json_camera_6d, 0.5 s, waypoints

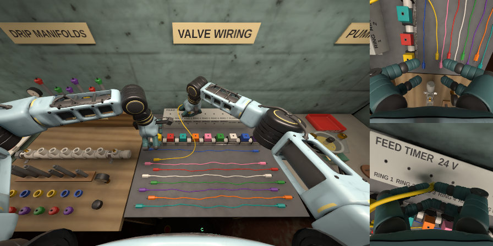R 27 -51 698, -11 43 90, 95 -22 23, 4, tips 19 -9 106, 19 11 108, -19 4 111, -19 -4 111. L -118 71 519, 11 62 78, 4 78 -63, 35, tips 19 25 110, 19 -26 110, -19 -26 110, -19 25 110. Base. Head 0 49. Camera 592, 0 -66 -75
{"right": {"position": [0.027, -0.051, 0.698], "rotation": [-0.292, -0.877, 0.381, 0.950, -0.219, 0.225], "gripper": 0.004, "thumb": [0.019, -0.009, 0.106], "index": [0.019, 0.011, 0.108], "middle": [-0.019, 0.004, 0.111], "ring": [-0.019, -0.004, 0.111]}, "left": {"position": [-0.118, 0.071, 0.519], "rotation": [0.993, -0.099, -0.063, 0.038, 0.779, -0.626], "gripper": 0.035, "thumb": [0.019, 0.025, 0.110], "index": [0.019, -0.026, 0.110], "middle": [-0.019, -0.026, 0.110], "ring": [-0.019, 0.025, 0.110]}, "base": [0.000, 0.000, 0.000], "head": [-0.001, 0.850]}

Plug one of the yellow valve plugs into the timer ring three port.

{"right": {"position": [0.027, -0.051, 0.698], "rotation": [-0.292, -0.878, 0.380, 0.950, -0.219, 0.225], "gripper": 0.000, "thumb": [0.019, 0.005, 0.094], "index": [0.019, -0.012, 0.082], "middle": [-0.019, -0.022, 0.077], "ring": [-0.019, 0.022, 0.077]}, "left": {"position": [-0.167, 0.081, 0.511], "rotation": [0.941, 0.223, 0.256, -0.001, 0.757, -0.654], "gripper": 0.035, "thumb": [0.019, 0.025, 0.110], "index": [0.019, -0.026, 0.110], "middle": [-0.019, -0.025, 0.109], "ring": [-0.019, 0.025, 0.109]}, "base": [0.000, 0.000, 0.000], "head": [-0.002, 0.850]}
